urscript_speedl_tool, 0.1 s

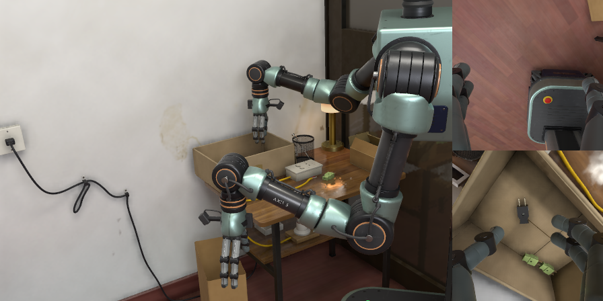R 80 640 1804, -1 100 1, -28 1 -96, 55, tips 0 -37 146, 12 36 147, -12 36 147. L -26 695 1075, 0 100 0, 29 0 96, 126, tips 0 75 145, 12 -74 147, -12 -74 147. Camera 781, -3 36 93, 100 8 0

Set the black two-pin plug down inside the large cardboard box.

speedl(in_tool([0.017, 0.010, -0.073, 0.00, 0.00, 0.00]), a=5) # right
rq_move(48) # right
set_thumb([0.000, -0.080, 0.001]) # right
set_index([0.000, 0.083, 0.002]) # right
set_middle([0.000, 0.093, 0.002]) # right
speedl(in_tool([0.000, 0.000, 0.000, 0.00, 0.00, 0.00]), a=5) # left
rq_move(0) # left
set_thumb([0.000, 0.000, 0.000]) # left
set_index([0.000, 0.000, 0.000]) # left
set_middle([0.000, 0.000, 0.000]) # left
